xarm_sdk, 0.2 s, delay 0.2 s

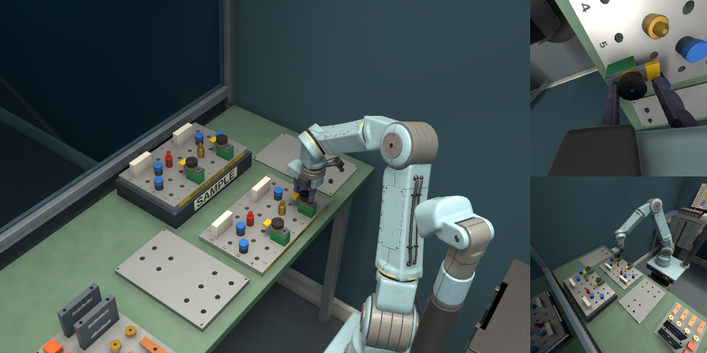R 434 -258 949, 0 -1 -100, 99 -15 0, 44. Base. Camera -135 823 2070, 42 -63 -66, -81 -58 4
arm.set_servo_cartesian([433.6, -257.5, 949.4, 179.9, 0.4, 81.4])
arm.set_gripper_position(519)
base.move(0.0, 0.0, 0.0)

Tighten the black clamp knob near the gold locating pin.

arm.set_servo_cartesian([433.6, -257.5, 949.3, 180.0, 0.4, 80.9])
arm.set_gripper_position(318)
